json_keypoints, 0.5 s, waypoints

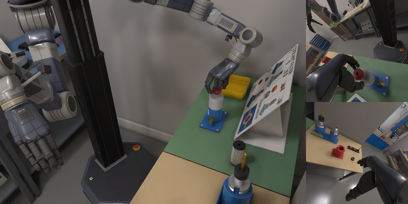R 443 -392 330, 0 0 -100, 100 0 0, 96, tips 15 -12 123, 21 106 124, 4 106 125, -13 107 122, -28 104 102. L 465 289 179, 0 0 -100, 37 93 0, 47, tips 15 -16 125, 23 -78 125, 6 -77 125, -10 -40 66, -21 -39 60. Base. Camera 992 -455 838, -62 47 -63, 65 75 -7
{"right": {"points": [443.1, -391.9, 449.7, 384.9, -391.8, 329.8, 500.9, -391.8, 329.6], "thumb": [15.0, -11.9, 123.1], "index": [21.1, 105.6, 124.2], "middle": [4.0, 106.2, 125.3], "ring": [-12.5, 106.7, 121.6], "little": [-28.1, 104.4, 102.2]}, "left": {"points": [465.3, 289.6, 298.6, 477.6, 320.3, 178.5, 453.3, 258.3, 178.7], "thumb": [14.9, -15.8, 124.5], "index": [23.3, -77.8, 125.4], "middle": [6.2, -77.2, 125.0], "ring": [-9.8, -40.2, 65.7], "little": [-21.4, -39.1, 59.6]}, "base": [0.0, 0.0, 0.000]}

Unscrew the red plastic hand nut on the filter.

{"right": {"points": [443.0, -392.9, 449.5, 384.7, -392.5, 329.6, 500.7, -392.6, 329.3]}, "left": {"points": [466.0, 289.2, 298.3, 497.5, 298.4, 178.1, 433.6, 279.9, 178.4], "thumb": [15.0, -16.5, 124.5], "index": [24.3, -77.9, 125.4], "middle": [6.1, -76.5, 124.9], "ring": [-9.8, -39.8, 65.6], "little": [-21.0, -38.9, 59.6]}, "base": [-0.3, 0.2, 0.000]}
